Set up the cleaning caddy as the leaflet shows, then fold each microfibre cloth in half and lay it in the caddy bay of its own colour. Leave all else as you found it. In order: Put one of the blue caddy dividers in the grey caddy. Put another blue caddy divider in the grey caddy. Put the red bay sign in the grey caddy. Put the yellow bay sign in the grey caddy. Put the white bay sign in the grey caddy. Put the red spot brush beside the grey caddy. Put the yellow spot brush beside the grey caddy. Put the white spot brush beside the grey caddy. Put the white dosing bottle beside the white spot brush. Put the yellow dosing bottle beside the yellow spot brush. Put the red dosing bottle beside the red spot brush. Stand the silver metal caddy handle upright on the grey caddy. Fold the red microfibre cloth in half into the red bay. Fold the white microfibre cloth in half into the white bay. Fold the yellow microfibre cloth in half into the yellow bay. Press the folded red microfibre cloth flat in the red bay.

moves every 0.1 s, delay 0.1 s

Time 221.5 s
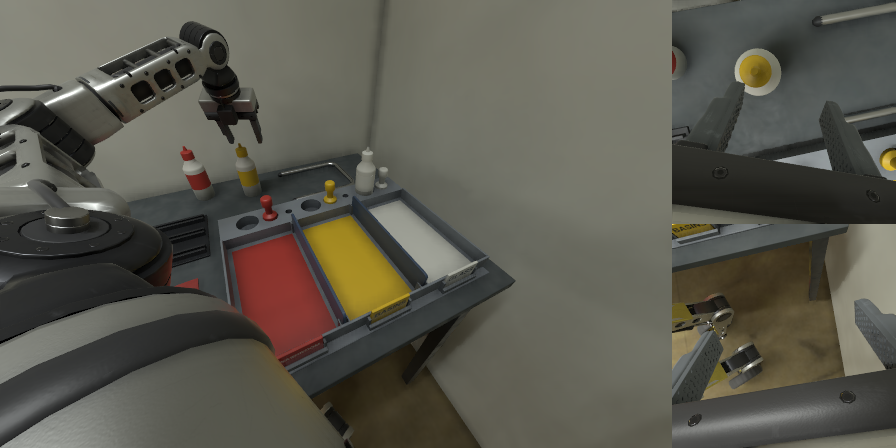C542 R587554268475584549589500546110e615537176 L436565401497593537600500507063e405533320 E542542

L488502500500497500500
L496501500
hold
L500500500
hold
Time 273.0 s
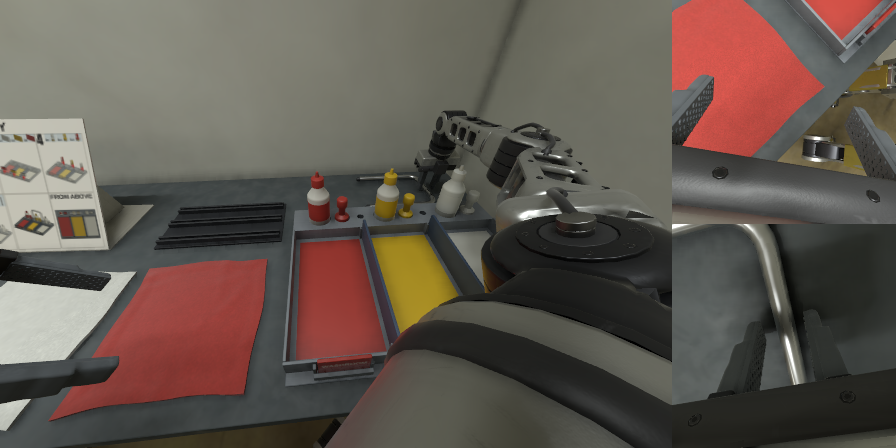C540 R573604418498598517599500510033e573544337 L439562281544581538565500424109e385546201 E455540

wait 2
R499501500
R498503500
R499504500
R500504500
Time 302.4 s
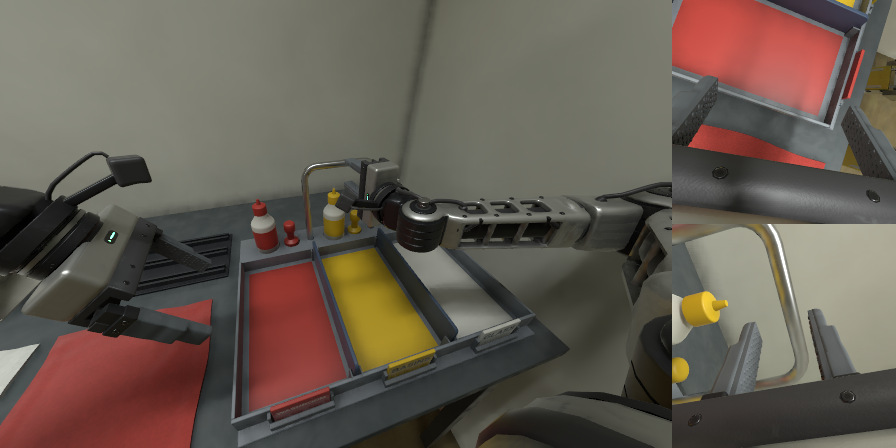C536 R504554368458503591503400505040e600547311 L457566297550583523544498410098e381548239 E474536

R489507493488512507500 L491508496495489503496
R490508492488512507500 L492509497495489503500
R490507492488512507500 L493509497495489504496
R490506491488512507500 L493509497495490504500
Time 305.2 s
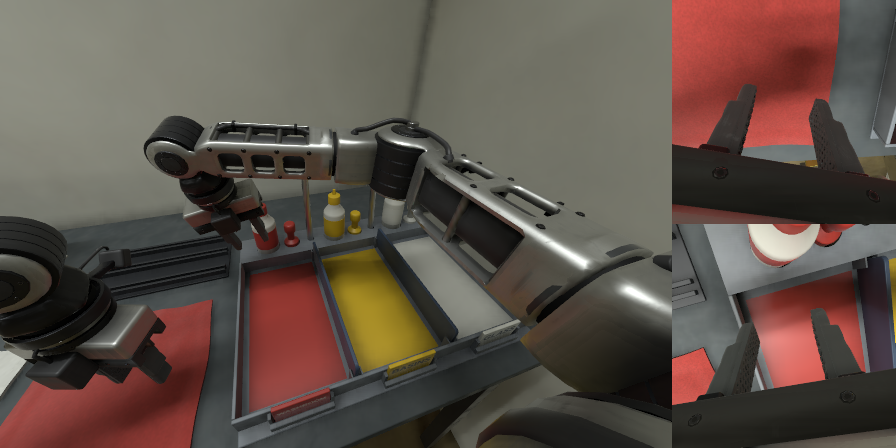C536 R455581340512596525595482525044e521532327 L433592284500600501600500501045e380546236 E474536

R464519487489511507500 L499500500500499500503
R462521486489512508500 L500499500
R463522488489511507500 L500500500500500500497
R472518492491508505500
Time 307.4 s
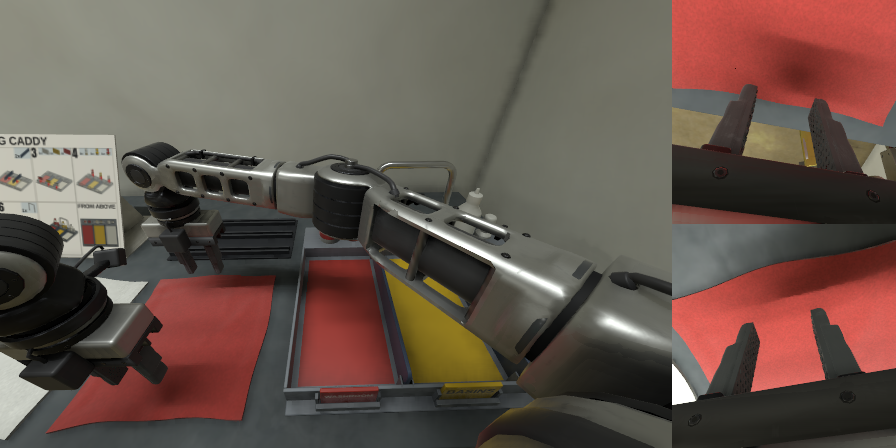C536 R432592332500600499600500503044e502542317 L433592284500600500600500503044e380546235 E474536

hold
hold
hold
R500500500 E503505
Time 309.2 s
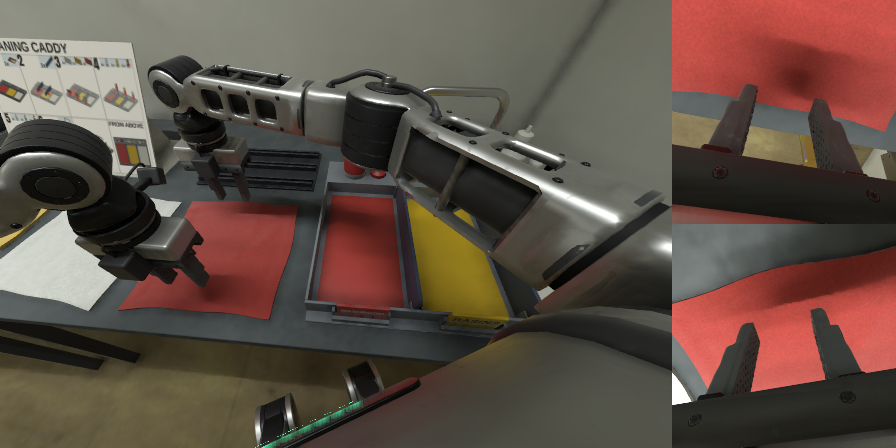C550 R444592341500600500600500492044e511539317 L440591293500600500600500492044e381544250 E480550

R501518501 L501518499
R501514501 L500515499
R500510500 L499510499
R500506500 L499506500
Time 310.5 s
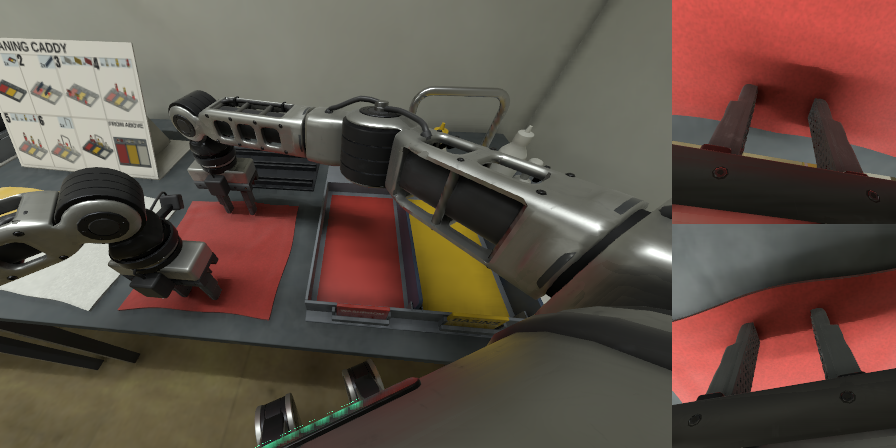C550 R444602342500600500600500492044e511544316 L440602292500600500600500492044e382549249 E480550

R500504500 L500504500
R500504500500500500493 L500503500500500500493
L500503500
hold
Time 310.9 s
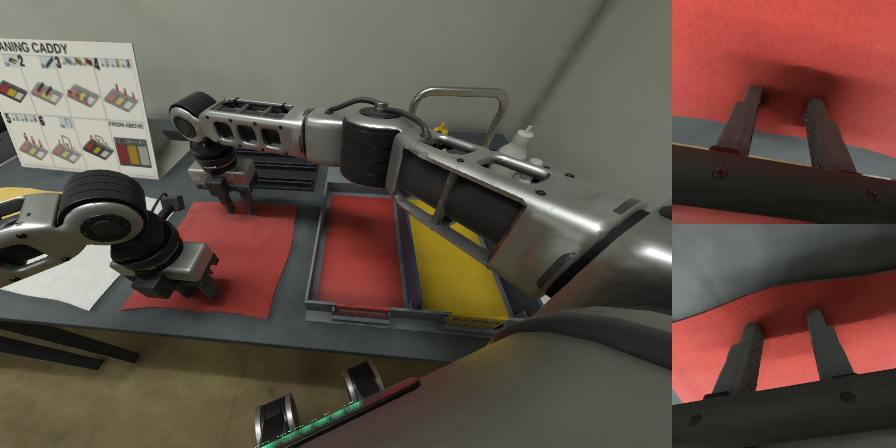C550 R444602342500600500600500492038e511545316 L440602292500600501600500492037e382549249 E480550

hold
R501503500500500500492 L500503500500500500492
hold
R500504500 L500502500
hold
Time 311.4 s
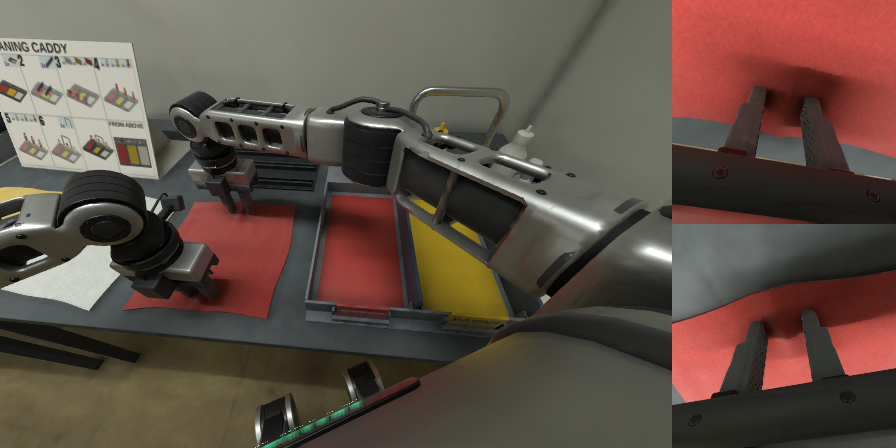C550 R444602342499600501600501492030e512545317 L440602292500600501600500492030e382549249 E480550

R500504500500500499492 L500503500499500500492
hold
hold
R500503500
R500503500499500500490 L500503500500500500490
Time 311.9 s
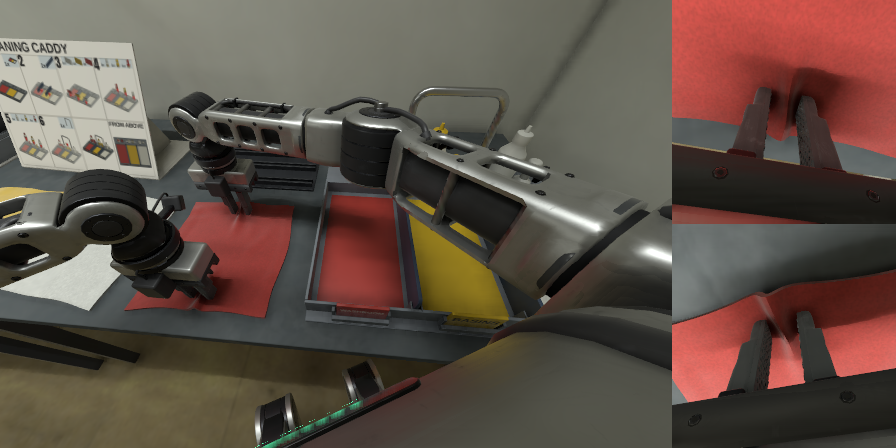C550 R444602342500600501600500492023e511545316 L440602292500600500600500492023e382549250 E480550

L500503500500500500490
R501504501
hold
R501504501500500500495 L499502500500500500495
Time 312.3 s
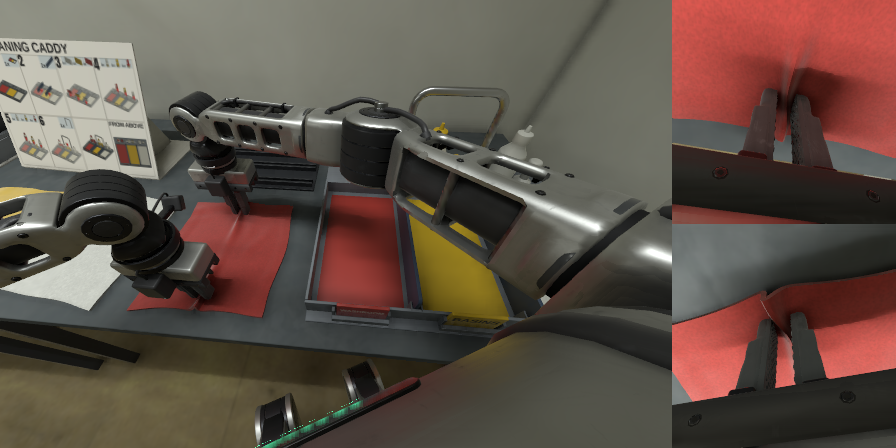C550 R444602342500600500600500492014e511545316 L440602292500600501600500492013e382549250 E480550

L499503500
hold
hold
L499503500499500500495
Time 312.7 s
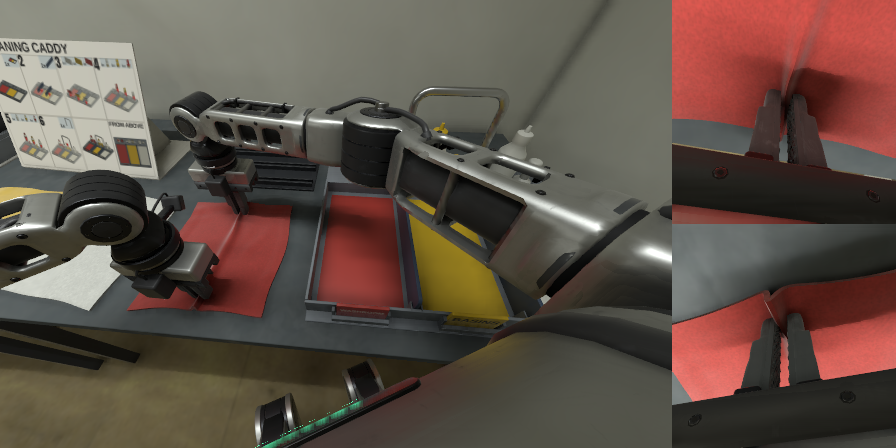C550 R444602342500600500600500492008e511545317 L440602292500600501600500492008e382549250 E480550

hold
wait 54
R500503501
R500502501 L500502500
R500501500 L500500500
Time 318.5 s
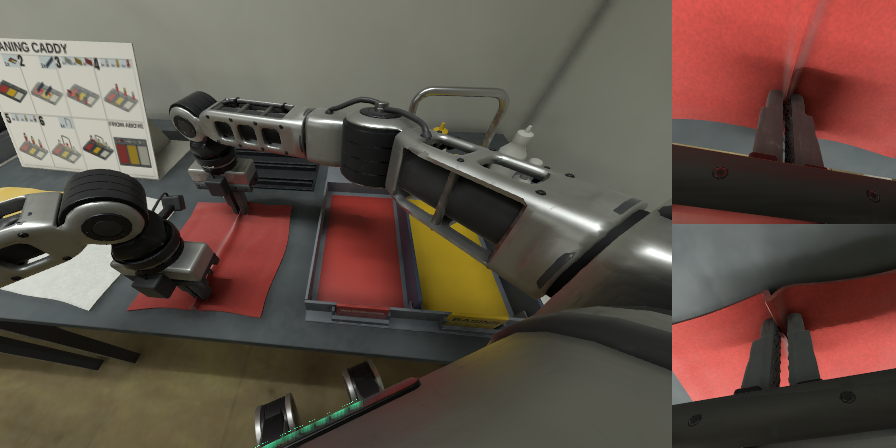C550 R444602342500600500600500492008e511545316 L440602292500600500600500492004e382549250 E480550

R501498500 L500498499
R501494500500500500495 L500493499
R501488500 L500488499
R501482500 L499483500
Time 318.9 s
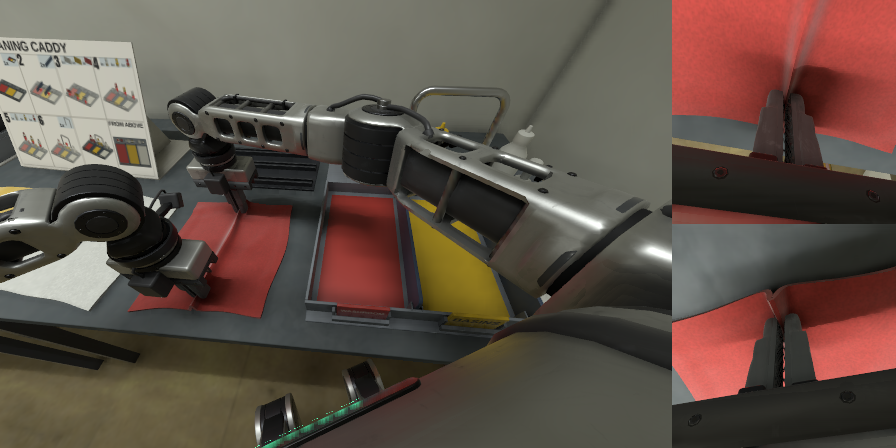C550 R444601342500600500600500492004e512544317 L440601292500600500600500492004e382548250 E480550

R501478501 L500478501
R500475501 L501474501
R500473502 L502472501
R502470503 L502470502
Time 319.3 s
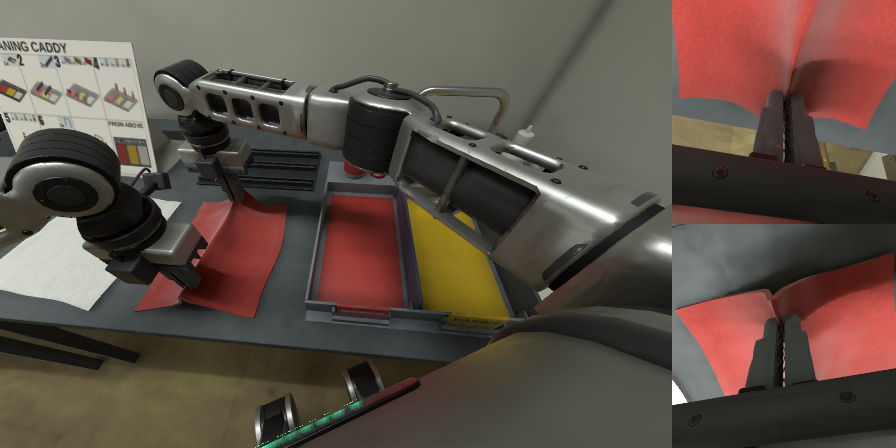C550 R444590342500600500600500492004e512540317 L440590292500600500600500492004e382544251 E480550

R504467503 L503468504
R505467504 L505468506
R506468506 L506469506e504477510
R508471506e504482501 L507471505e504471508
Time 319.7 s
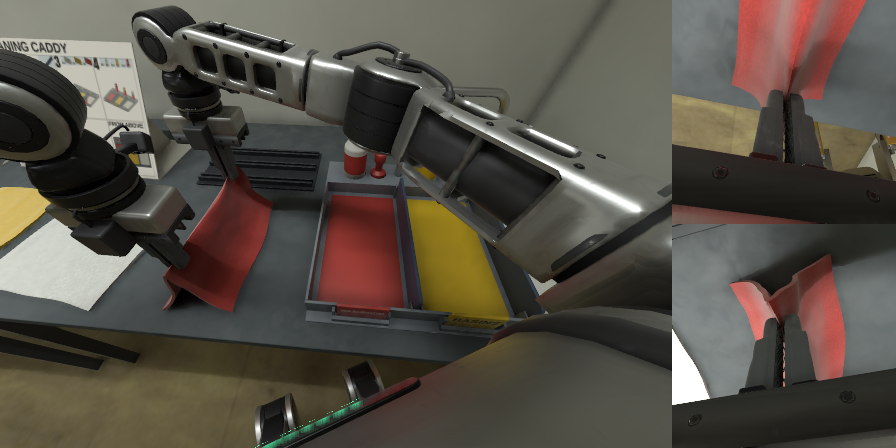C550 R446576344500600500600500492004e513533318 L442576294500600500600500492004e383538254 E480550

R509474504 L507473504e505472506
R508480503 L506479503e504478504
R504487503 L504486502e503484502
R502493502 L502494501
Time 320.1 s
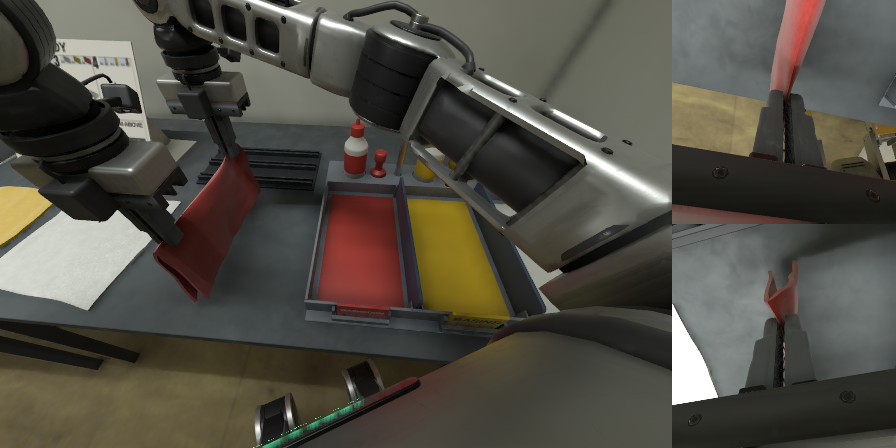C550 R449567345500600500600500492004e515526319 L444566296500600500600500492004e385527257 E480550

hold
hold
hold
hold
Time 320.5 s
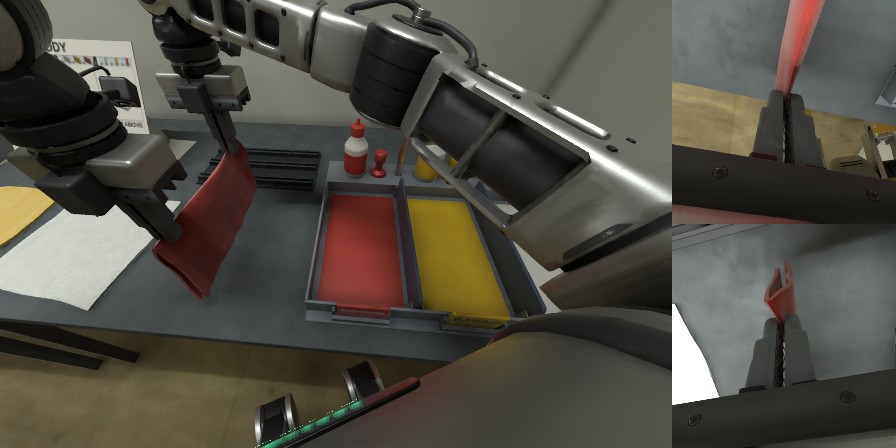C550 R450565346500600500600500492004e515525319 L445565296500600500600500492004e386525258 E480550

hold
hold
hold
hold
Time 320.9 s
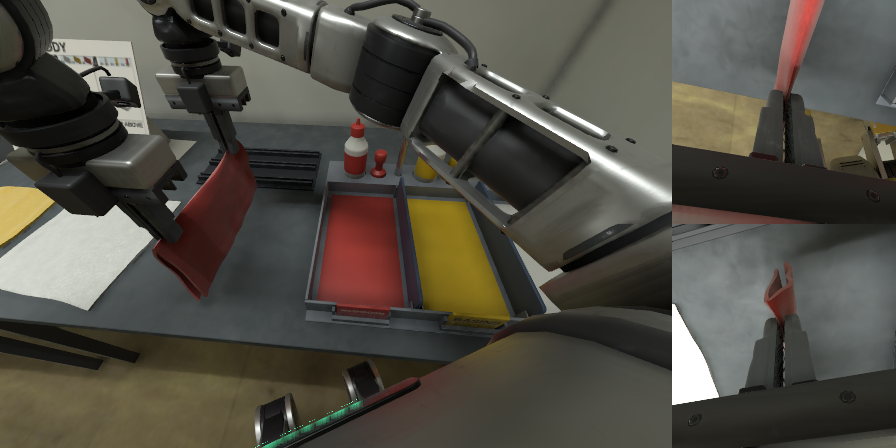C550 R450565346500600500600500492004e515525319 L445565296500600500600500492004e386525258 E480550

hold
hold
hold
hold
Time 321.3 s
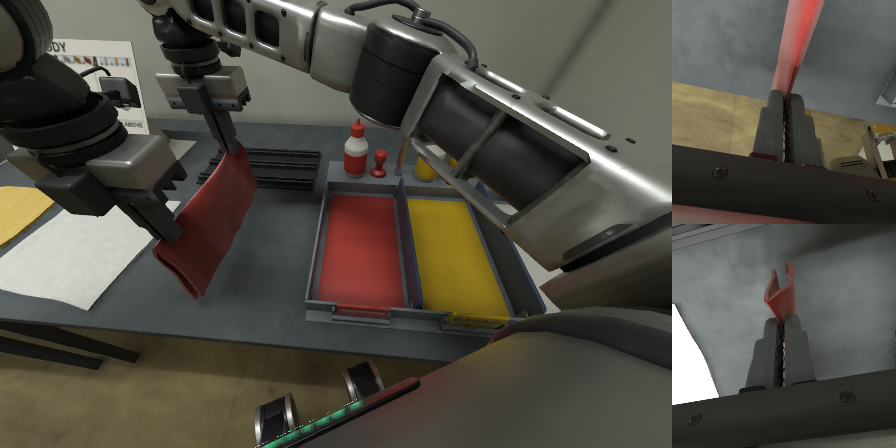C550 R450565346500600500600500492004e515526319 L445565296500600500600500492004e386525258 E480550

hold
hold
hold
hold
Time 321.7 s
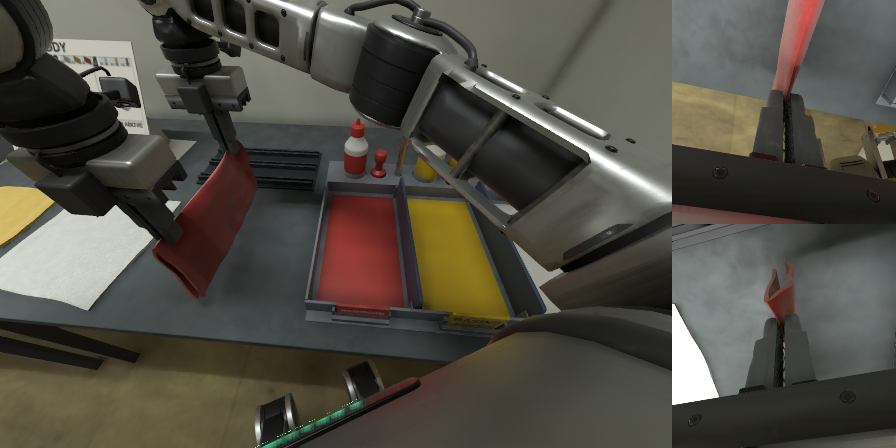C550 R450565346500600500600500492004e515526319 L445565296500600500600500492004e386525258 E480550

hold
hold
hold
hold
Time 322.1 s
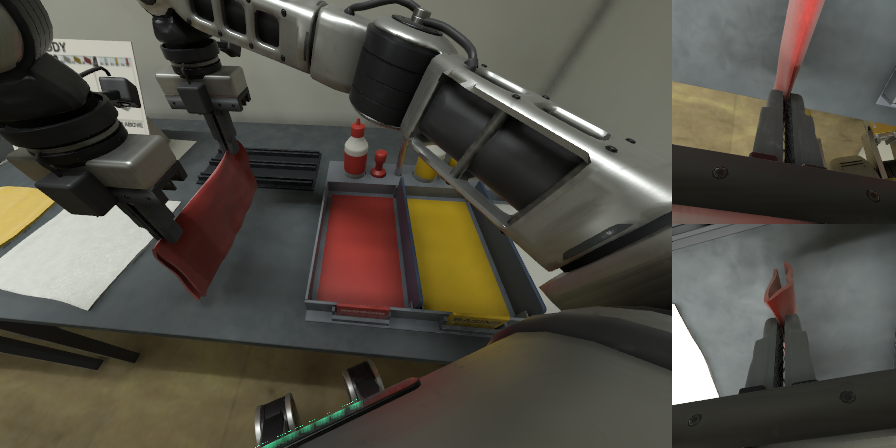C550 R450565346500600500600500492004e515526319 L445565296500600500600500492004e386525258 E480550

hold
hold
hold
hold
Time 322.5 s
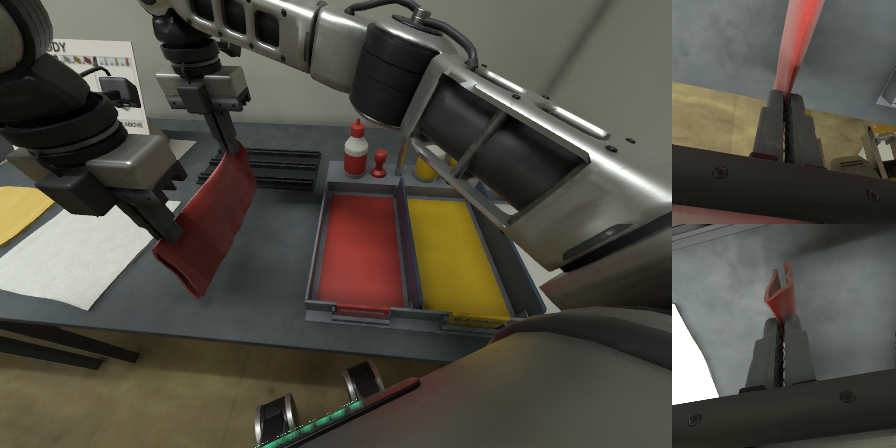C550 R450565346500600500600500492004e515526319 L445565296500600500600500492004e386525258 E480550

R505498501 L506498501
R510496502 L513496502
R518494504 L520494503
R524493505 L524493503
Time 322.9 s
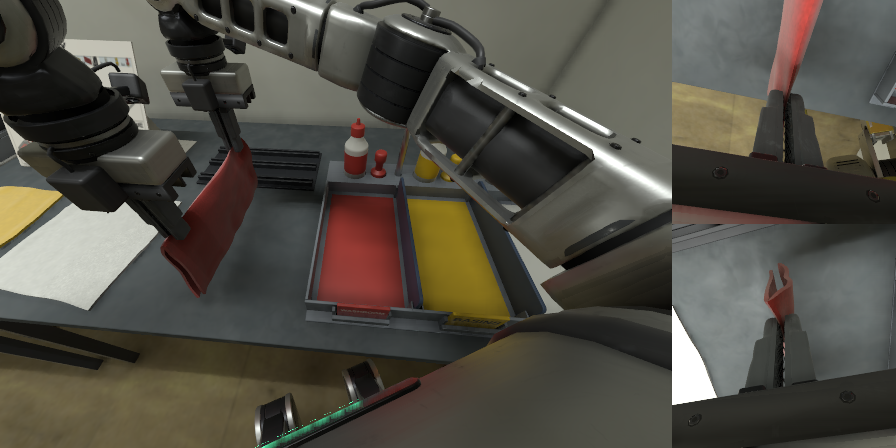C550 R452564346500600500600500492004e517525320 L448564296500600500600500492004e387524260 E480550

R527492505 L526492504
R527491504 L527491503500500499500
R526491503500500499500e526492507 L527491503
R526492502e527488506 L527492502
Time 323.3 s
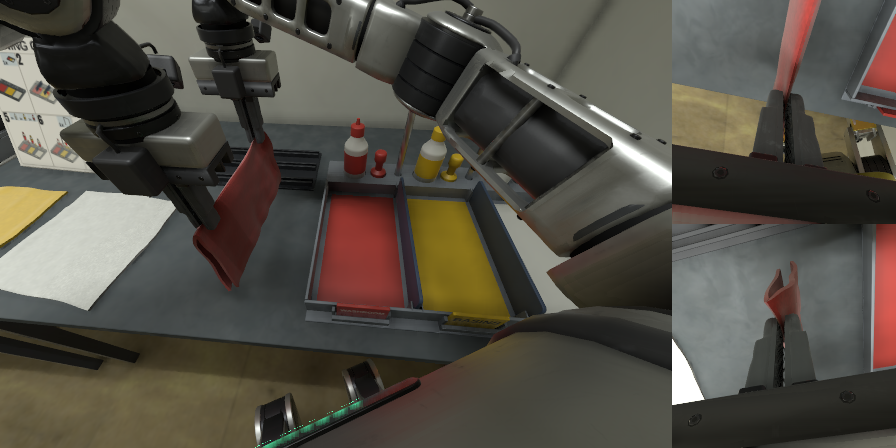C550 R464560348500600500600500492004e528526324 L460560298500600500600500492004e395521267 E480550

R526494502e529488504 L527494502
R527496500e530490503 L527496501
R527499499e530495503 L527498500
R528500498 L528499498
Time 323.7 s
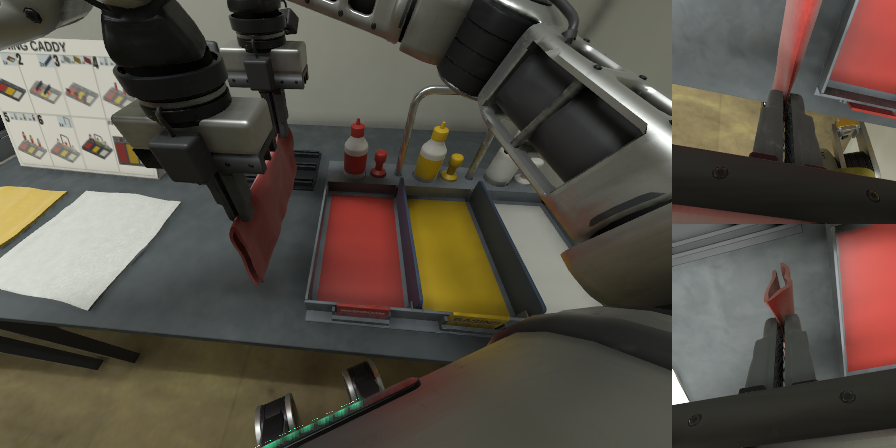C550 R475558349500600501600500492004e540521326 L471558299500600500600500492004e404518274 E480550

R528501498 L528502498
R528501497e528498500 L529503498
R527501496e529494498 L529503498
R527502497e528496497 L529503498
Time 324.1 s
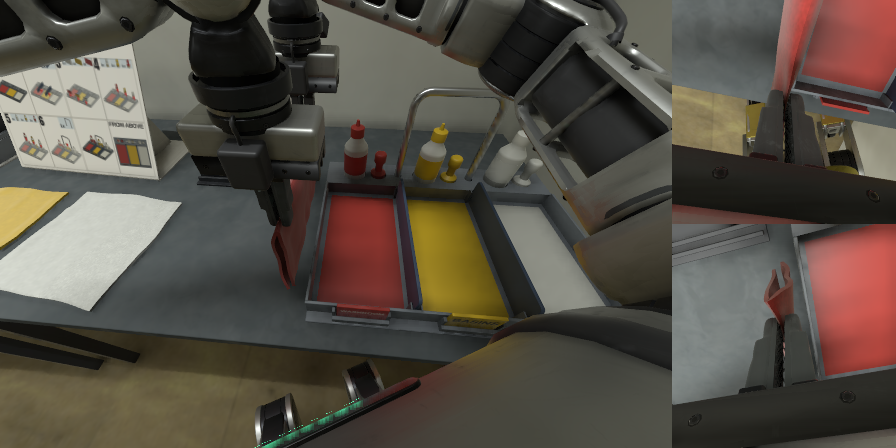C550 R486559348500600500600500492004e553522327 L482559298500600500600500492004e413517280 E480550

R524505498 L526505498
R521509498 L522509498
R515515498 L516515498
R510520499 L512519498
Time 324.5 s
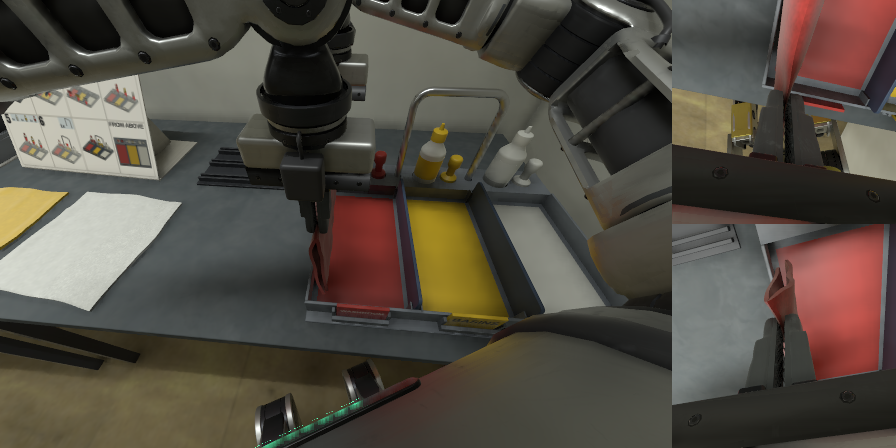C550 R496561347500600500600500492004e563522326 L493561297500600500600500492004e423517284 E480550

R505518499 L507516499
R503512499 L503512500
R501506499 L501506500
L500502500
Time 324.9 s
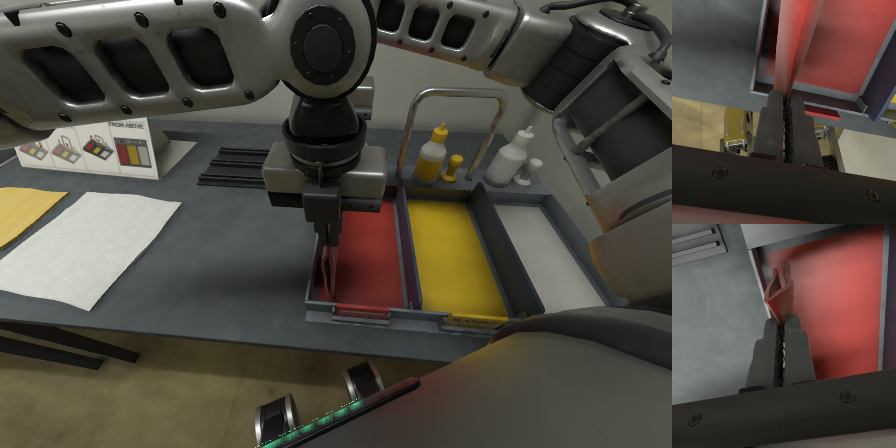C550 R499569346500600500600500492004e567525326 L497569297500600500600500492004e426520286 E480550

hold
hold
hold
hold
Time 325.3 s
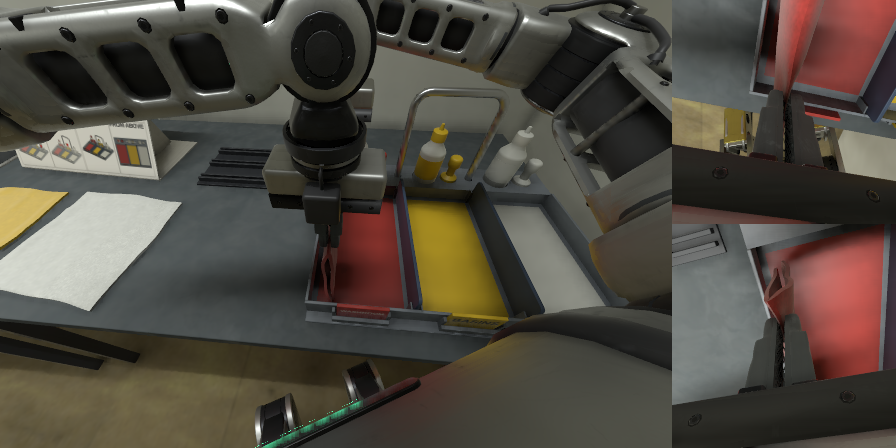C550 R499569346500600500600500492004e567526326 L497569297500600500600500492004e426520286 E480550

hold
R501501501 L500501500
R504506502 L501507500500499500500
R508513503 L504514500
R511516502 L509517499
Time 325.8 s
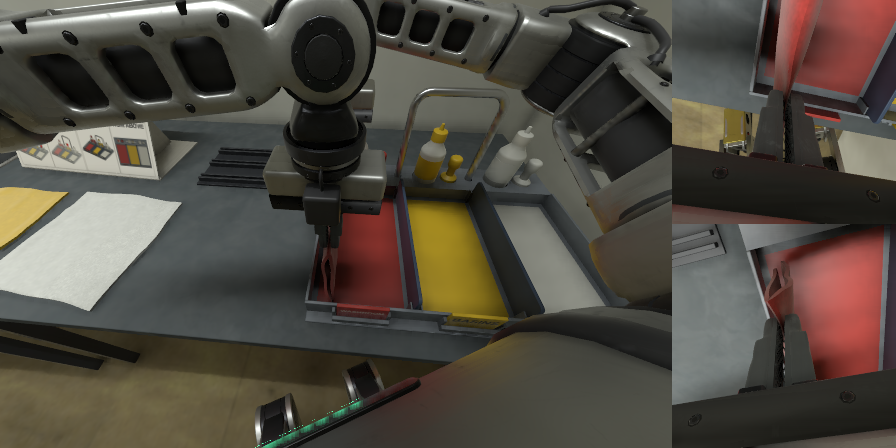C550 R500570347500600500600500492004e568526326 L497570297500600500600500492004e426521286 E480550

R514517501 L514517499
R518518500 L517518498
R521519499 L519519498500500500500
R522520498 L520520498
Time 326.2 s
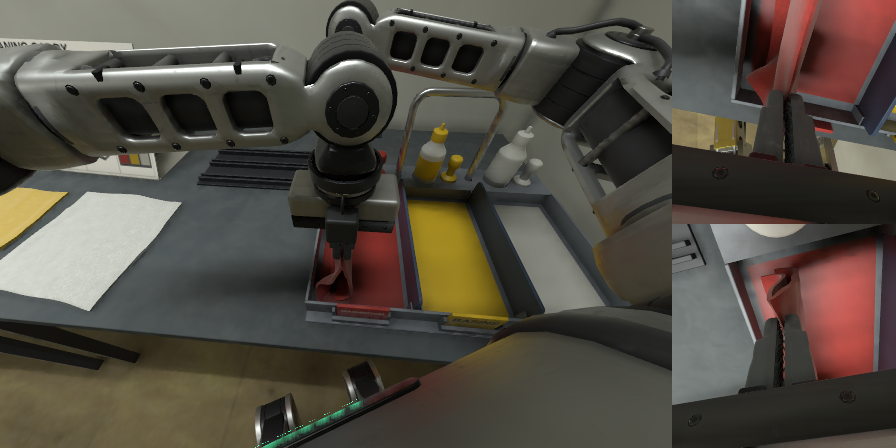C550 R505576347500600500600500492004e574530325 L501576297500600500600500493004e431525288 E480550

R522521498 L520521498
R522521498 L520522497
R522520498e521504490 L520521498e520507502
R521519497 L520521498
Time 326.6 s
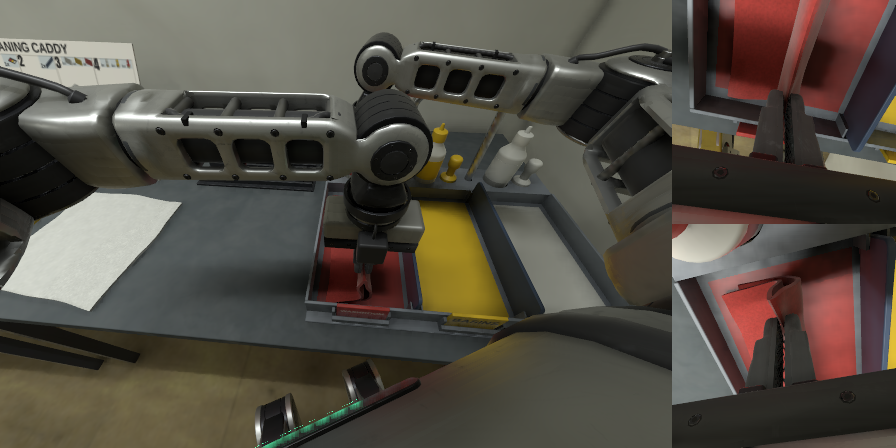C550 R514585346500600500600500492004e583534321 L510585296500600500600500493004e439529289 E480550

R519518498 L518520499
R516518499 L516518499
R513517500 L515517499
R510513500 L512514499
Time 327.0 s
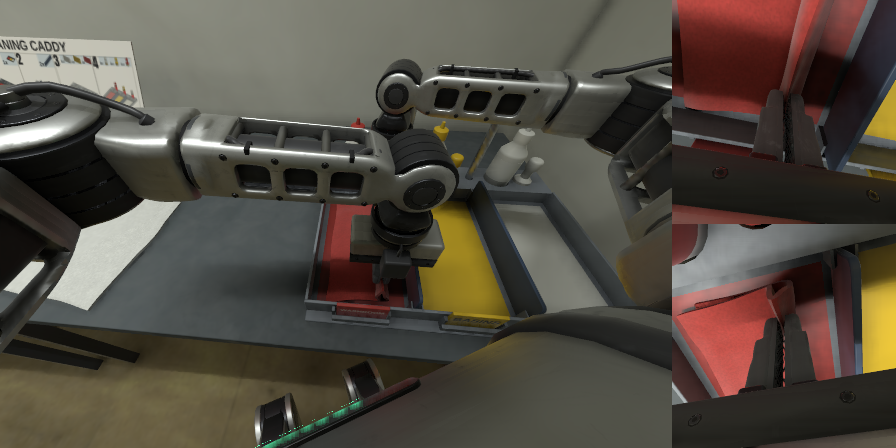C550 R523592345500600500600500492004e590535317 L518593296500600500600500493004e447532290 E480550

R508509501 L507510500
L503505500
hold
R500500500
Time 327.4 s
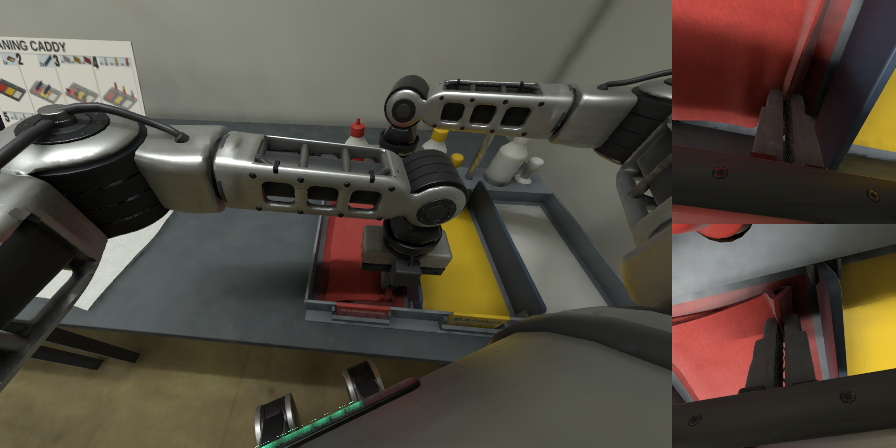C550 R527598345500600500600500492004e592537316 L522599295500600500600500493004e451535290 E480550

hold
hold
R501499500 L502499499
R502497499500500500515 L503497499500500500514
R503496499500500501509 L504496499500500500509
